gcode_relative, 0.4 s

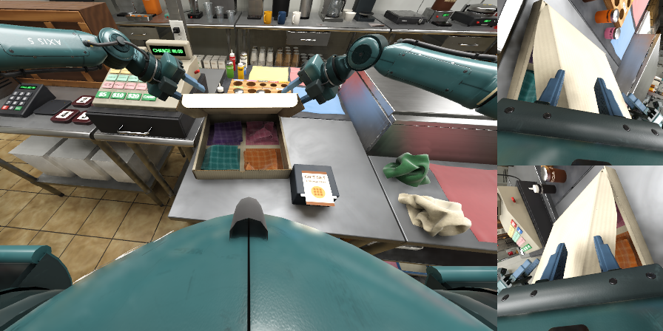R 596 -133 217, 42 56 -71, -21 -71 -68, 44. L 607 169 219, 39 -59 -71, 15 -72 68, 48. Base. Head 0 52. Camera 105 0 495, 62 0 -79, 0 -100 0

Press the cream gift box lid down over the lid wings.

T1 G91 G1 X-15.1 Y-10.7 Z-4.4 A0.0 B0.0 C0.0 S69.8
T2 G91 G1 X-19.9 Y16.2 Z-4.0 A0.0 B0.1 C0.1 S70.4
